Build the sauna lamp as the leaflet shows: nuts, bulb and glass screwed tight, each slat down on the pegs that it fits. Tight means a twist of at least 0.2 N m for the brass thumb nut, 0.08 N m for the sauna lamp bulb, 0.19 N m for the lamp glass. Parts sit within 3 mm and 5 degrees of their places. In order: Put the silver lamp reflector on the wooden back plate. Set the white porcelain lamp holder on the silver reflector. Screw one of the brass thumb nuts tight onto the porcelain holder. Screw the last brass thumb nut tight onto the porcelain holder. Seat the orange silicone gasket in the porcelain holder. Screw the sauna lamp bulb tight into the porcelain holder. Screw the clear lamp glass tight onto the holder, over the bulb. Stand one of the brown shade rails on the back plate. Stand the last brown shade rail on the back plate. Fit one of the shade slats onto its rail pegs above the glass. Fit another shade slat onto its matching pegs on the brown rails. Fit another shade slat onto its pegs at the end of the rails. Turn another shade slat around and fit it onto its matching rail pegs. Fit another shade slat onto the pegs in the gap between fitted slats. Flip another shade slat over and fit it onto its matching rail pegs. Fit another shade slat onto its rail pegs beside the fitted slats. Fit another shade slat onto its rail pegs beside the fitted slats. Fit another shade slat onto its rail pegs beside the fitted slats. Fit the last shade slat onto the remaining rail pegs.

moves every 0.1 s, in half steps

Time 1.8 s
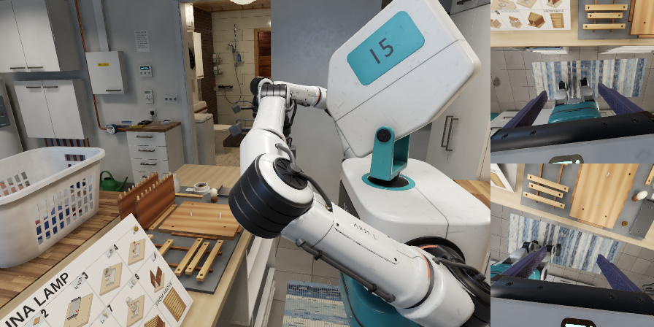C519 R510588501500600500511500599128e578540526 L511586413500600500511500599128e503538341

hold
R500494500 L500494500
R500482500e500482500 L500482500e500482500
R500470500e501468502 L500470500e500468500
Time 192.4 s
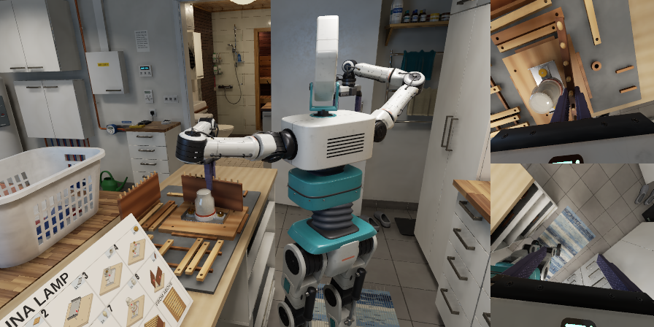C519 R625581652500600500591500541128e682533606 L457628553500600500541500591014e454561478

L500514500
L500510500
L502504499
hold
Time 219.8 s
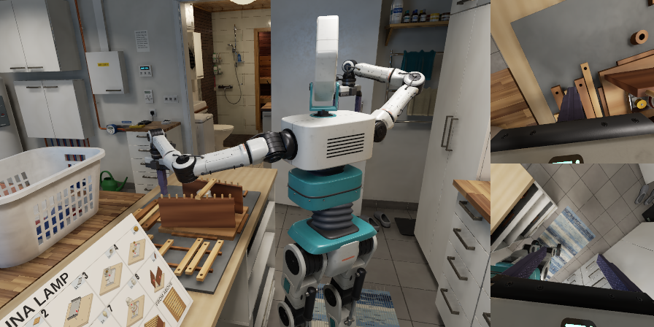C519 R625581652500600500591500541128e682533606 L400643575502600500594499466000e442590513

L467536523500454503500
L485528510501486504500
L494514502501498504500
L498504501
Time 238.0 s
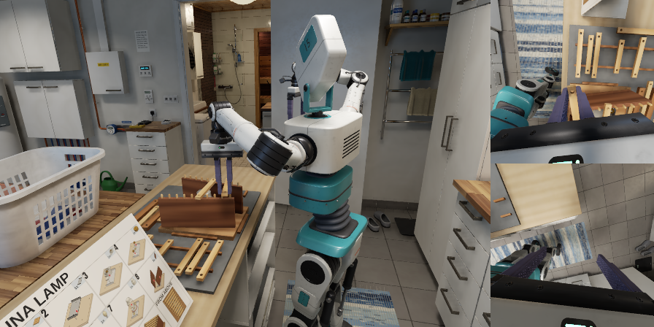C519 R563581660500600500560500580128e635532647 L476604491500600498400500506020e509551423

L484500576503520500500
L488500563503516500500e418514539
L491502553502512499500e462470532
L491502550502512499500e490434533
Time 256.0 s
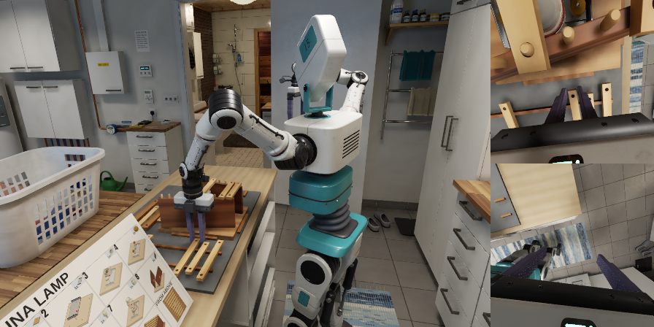C519 R563581660500600500560500580128e635532647 L450651493500600500597500476027e483529453

hold
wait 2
L500490500
L500480500
L500478500
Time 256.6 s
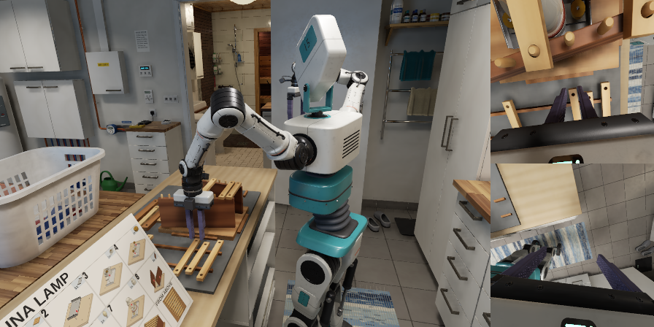C519 R563581660500600500560500580128e635532647 L450648493500600500597500476027e485528452

L502480499
L500488500
hold
hold
hold
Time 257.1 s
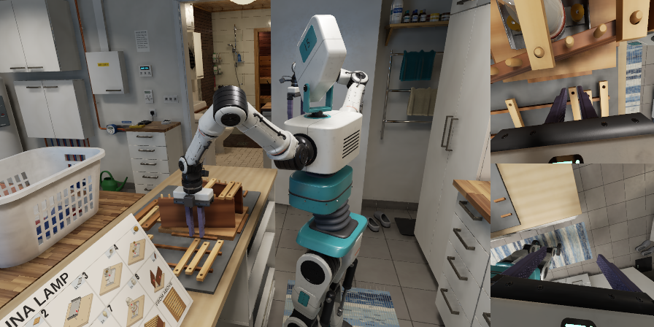C519 R563581660500600500560500580128e635532647 L450646493500600500597500476027e486527452

Le500514484
Le502534463
Le502550450
Le503558449
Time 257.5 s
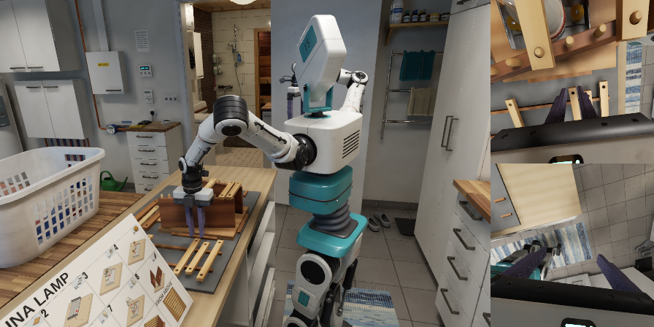C519 R563581660500600500560500580128e635532647 L450646493500600500597500476027e487534445

Le501562453
Le502562458
Le501562466
Le502560470
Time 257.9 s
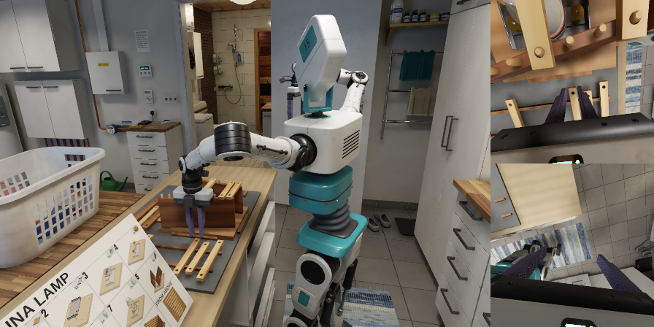C519 R563581660500600500560500580128e635532647 L450646493500600500597500476027e488548435

Le501556476
Le501552482
Le500546484
Le501540489
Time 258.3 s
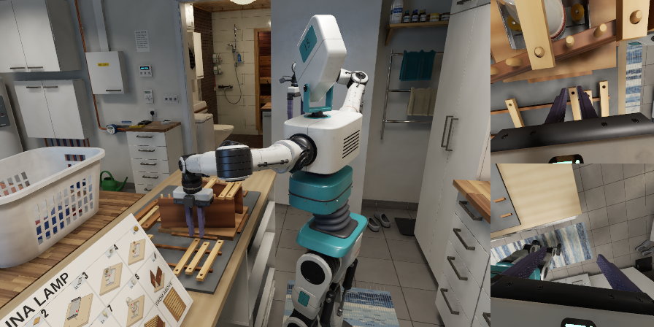C519 R563581660500600500560500580128e635532647 L449646493500600500597500476027e488559431

Le499534493
Le499530496
Le499526496
Le499522498
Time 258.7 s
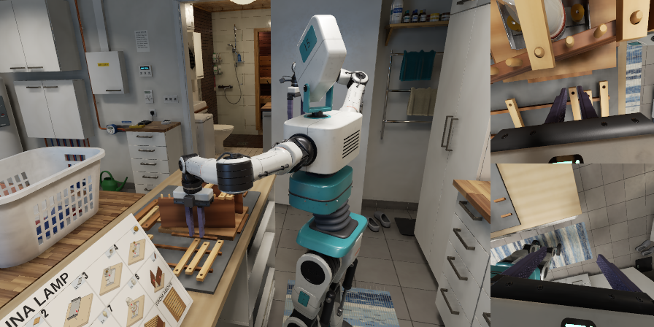C519 R563581660500600500560500580128e635532647 L450646493500600500597500476027e488566429

Le500520497
hold
hold
hold
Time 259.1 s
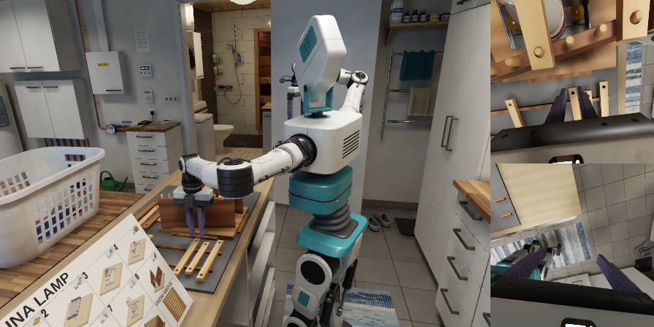C519 R563581660500600500560500580128e634532647 L450646493500600500597500476027e489568429

L500500497e500506497
L502498486
L505494471500500500505
L511492443
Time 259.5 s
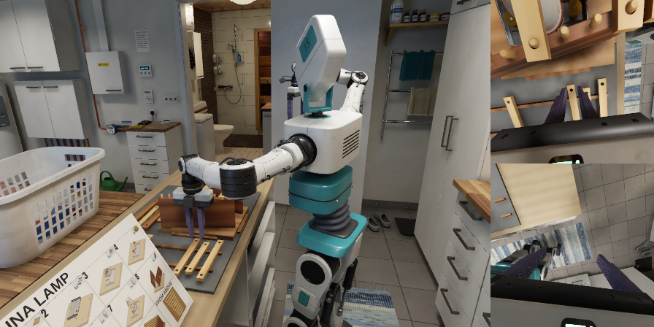C519 R563581660500600500560500580128e635532647 L450646489500600500597500476027e491567427

L514488418500500500503
L515488409
L514492418
L508506448
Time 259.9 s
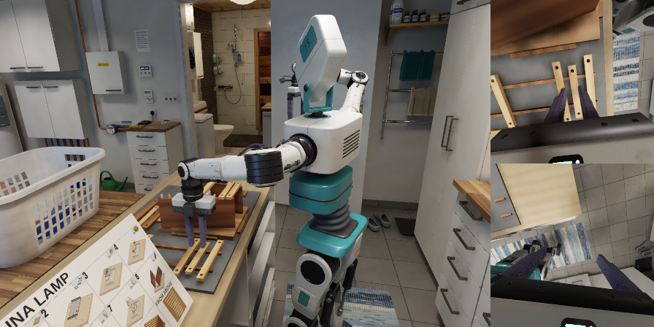C519 R563581660500600500560500580128e635532647 L453643471500600500597500476030e507557422

L503518478
L501516492
hold
hold
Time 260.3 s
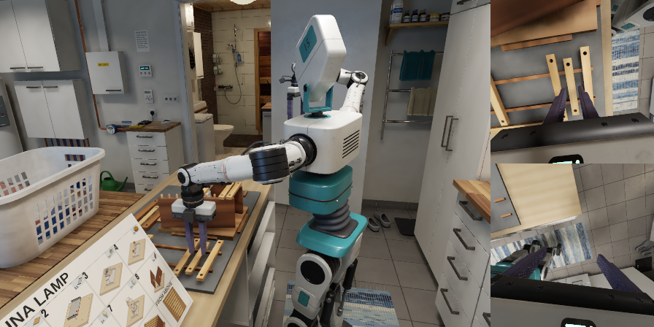C519 R563581660500600500560500580128e635532647 L454646468500600500597500476030e509556422

hold
hold
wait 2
L500508500
L500518500
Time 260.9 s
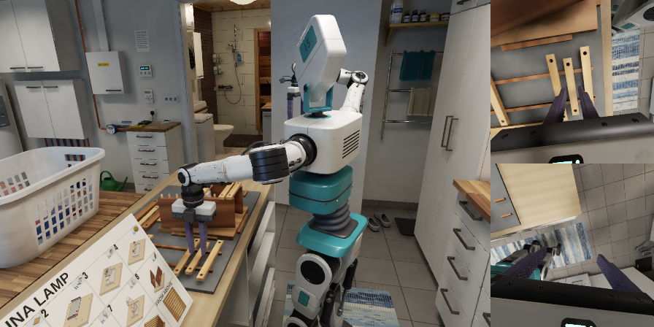C519 R563581660500600500560500580128e635532647 L454647468500600500597500476030e509556422

L500522500
L500522500
L500512500
hold
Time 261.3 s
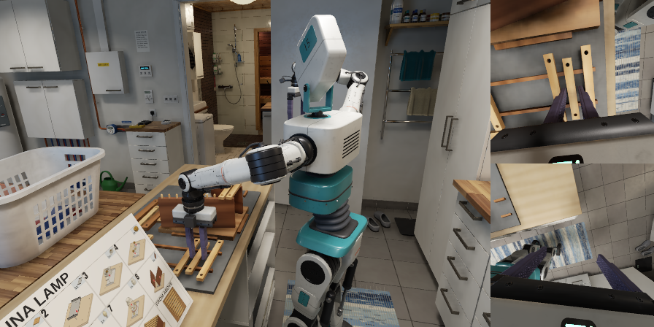C519 R563581660500600500560500580128e635532647 L454651468500600500597500476030e507556422

L500500500
L500500500500500500480
hold
hold
hold
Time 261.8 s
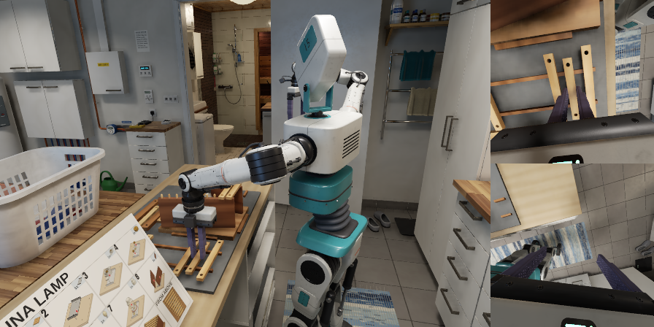C519 R563581660500600500560500580128e635532647 L454651468500600500597500476020e507556422

hold
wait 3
L501486502e503506498
L501470504500504500500
L504444518500526500500
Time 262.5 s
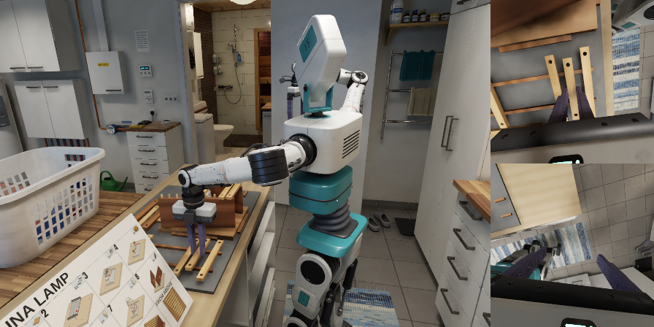C519 R563581660500600500560500580128e635532647 L454646469500600500596500472020e508557421

L507422532500548500500
L510406545499564498500
L513400556499574498500e471522505
L516402566502582499500e452534510
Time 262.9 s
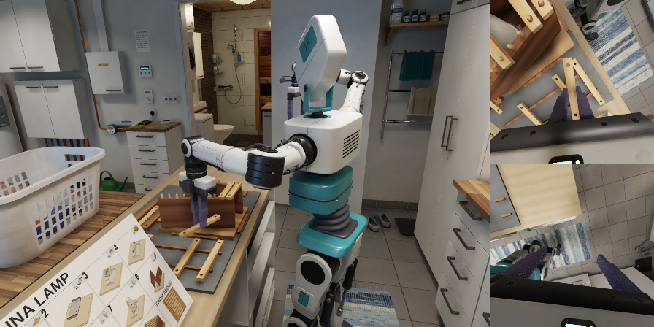C519 R563581660500600500560500580128e635532647 L457625480499600500570500428020e506559422

L520412574500586497500
L518434572499592498500
L516456569500598497500
L515470564502602499500
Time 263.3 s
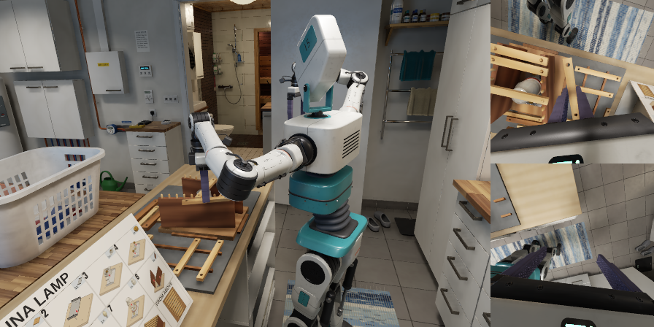C519 R563581660500600500560500580128e634532647 L460611495500600500504500400020e490568428

L514480560502602499500
L514488553500590500500
L511492547500574500500e452516545
L511494547500570500500e462500540
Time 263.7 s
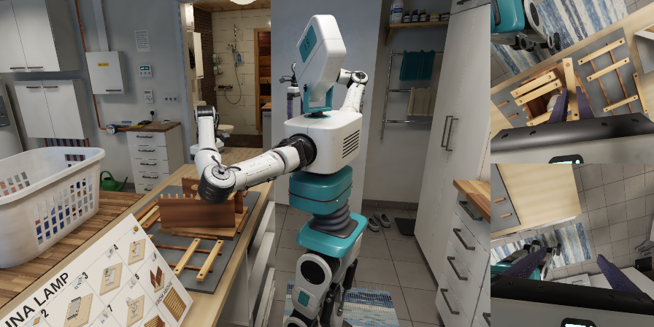C519 R563581660500600500560500580128e635532647 L463609507499600500442499419020e476575439

L514496557502584499500e459496548
L519500566500598497500e454498559
L517500570500602500500e453498567
L516500569503600500500e463488560
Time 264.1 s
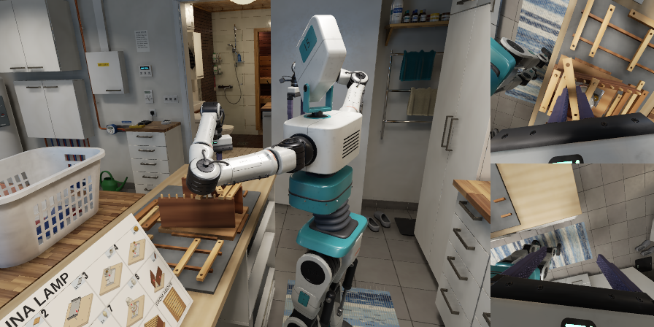C519 R563581660500600500560500580128e635532647 L467608521500600499402500481020e465574452

L516506559502590499500e478472543
L513514546502574499500e487476528
L507520528503542500500e493494513
L503524510e498504501
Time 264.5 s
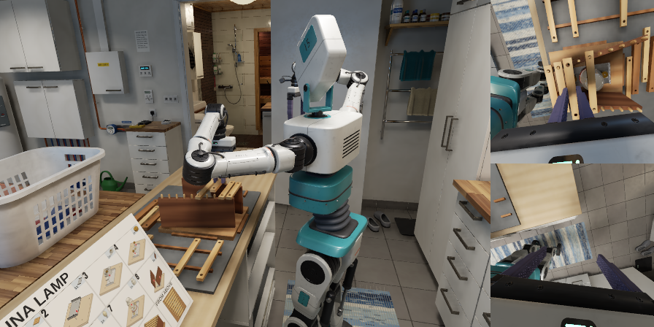C519 R563581660500600500560500580128e635532647 L469612530500600500403500525020e462570460

L501518502
hold
hold
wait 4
L500500500499502498500
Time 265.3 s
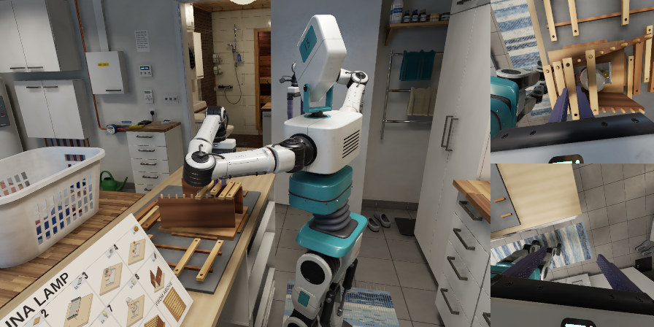C519 R563581660500600500560500580128e635532647 L469613530500600500403500525020e462571459

L499504498
L499510498
L500512500
L500514500
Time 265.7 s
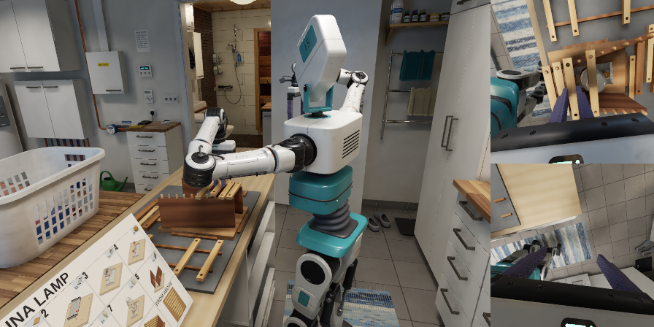C519 R563581660500600500560500580128e635532647 L469615530501600500403501525020e462572459

L500514500
L500508500
hold
L500500500
hold
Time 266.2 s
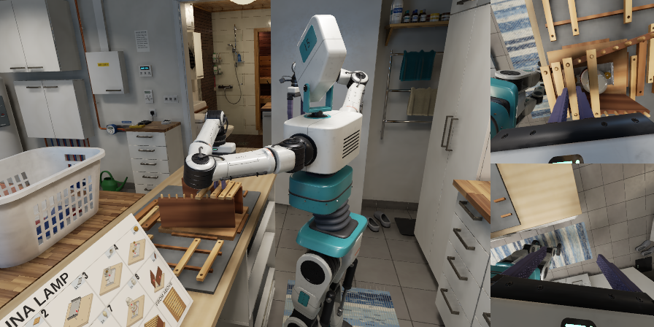C519 R563581660500600500560500580128e635532647 L469617530500600500403500525020e462572458

L500500500500500500515
L500500500500500500508
hold
hold
hold
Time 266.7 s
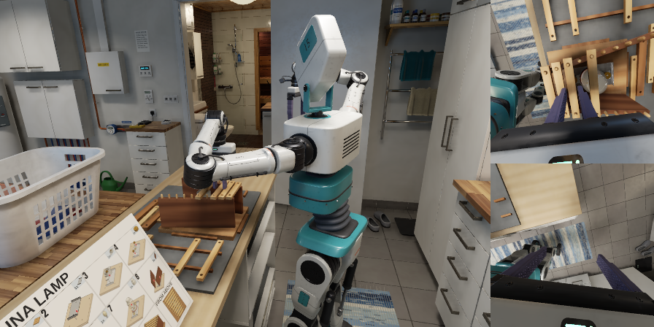C519 R563581660500600500560500580128e635532647 L469617530500600500403500525028e462572458

hold
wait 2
L497488500
L492476496500500500504
L472468481
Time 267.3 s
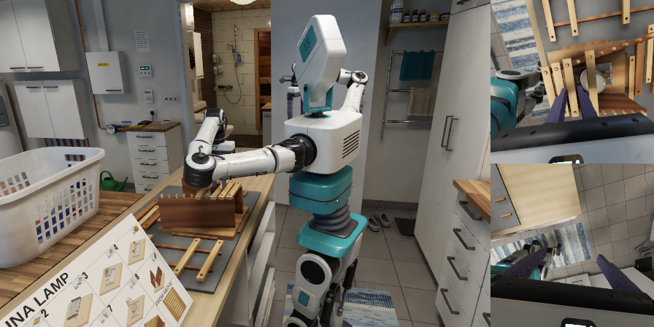C519 R563581660500600500560500580128e635532647 L468614529500600500403500525028e462572459

L448466462
L426472448
L413482438
L408498435
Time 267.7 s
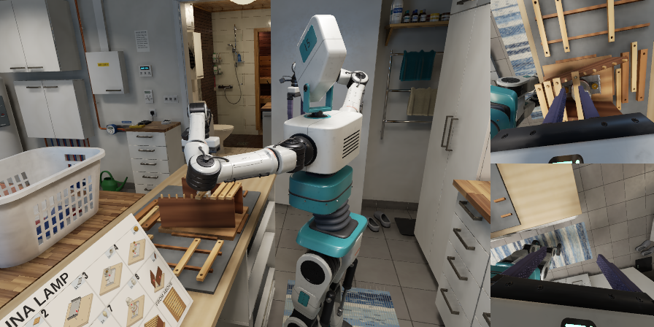C519 R563581660500600500560500580128e635532647 L453608519501600500403501525032e466571451

L408514438
L412534439500498503503
L415548440
L417558443
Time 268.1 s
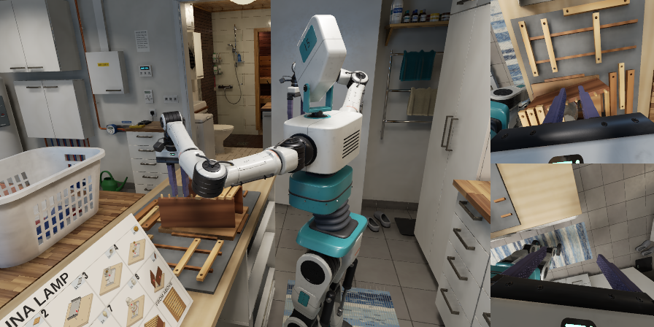C519 R563581660500600500560500580128e635532647 L434615505501600501403501525035e471574445

L420564446498500501496
L421566448
L421566448
L422566446498500504507
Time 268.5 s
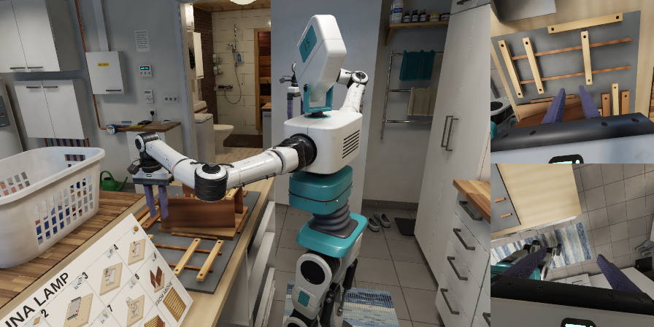C519 R563581660500600500560500580128e635532647 L416629492502600501403501524035e471576444

L424564448e490504513
L431560455
L443554463
L467546477
